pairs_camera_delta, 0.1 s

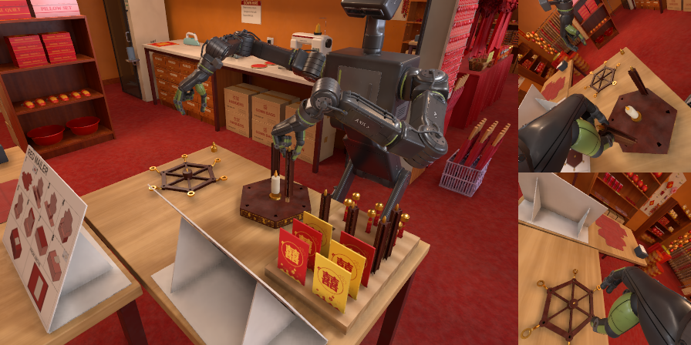R -235 -223 1151, 0 87 49, -96 14 -24, 52, tips 15 13 124, 24 81 126, 6 80 125, -10 40 66, -21 39 59. L 85 -51 931, 1 87 50, 79 30 -53, 5, tips 15 -32 124, 16 -60 125, 7 -45 63, -10 -42 56, -22 -41 51. Base. Camera 626, 0 -87 -50

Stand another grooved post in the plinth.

R: thumb thumb_x=+0 thumb_y=+0 thumb_z=+0 middle middle_x=+0 middle_y=+0 middle_z=+0 ring ring_x=+0 ring_y=+0 ring_z=+0 little little_x=+0 little_y=+0 little_z=+0 | L: position x=-49 y=-20 z=+34 rotation rx=-0.1 ry=-1.9 rz=-0.7 grip=-5 thumb thumb_x=+2 thumb_y=-13 thumb_z=-4 index index_x=+2 index_y=+12 index_z=-4 middle middle_x=+0 middle_y=+0 middle_z=+0 ring ring_x=+0 ring_y=+0 ring_z=+0 little little_x=+0 little_y=+0 little_z=+0 | base forward=+0 left=+0 turn_left=+0.0
